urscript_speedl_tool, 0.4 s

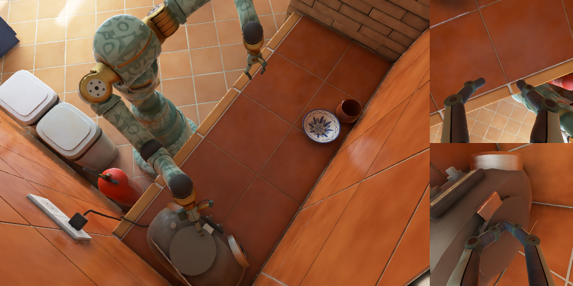R -54 936 50, 29 67 -68, 26 -74 -61, 0, tips 0 1 95, 0 6 97. L 136 935 595, 16 94 -30, -88 0 -48, 37, tips 0 24 97, 0 -24 97. Camera 1093, -1 94 34, 100 1 0

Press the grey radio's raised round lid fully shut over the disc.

speedl(in_tool([0.016, 0.052, -0.092, 0.00, 0.00, 0.00]), a=5) # right
rq_move(253) # right
set_thumb([0.000, 0.000, 0.000]) # right
set_index([0.000, 0.000, 0.000]) # right
speedl(in_tool([0.000, 0.000, 0.000, 0.00, 0.00, 0.00]), a=5) # left
rq_move(141) # left
set_thumb([0.000, 0.000, 0.000]) # left
set_index([0.000, 0.000, 0.000]) # left
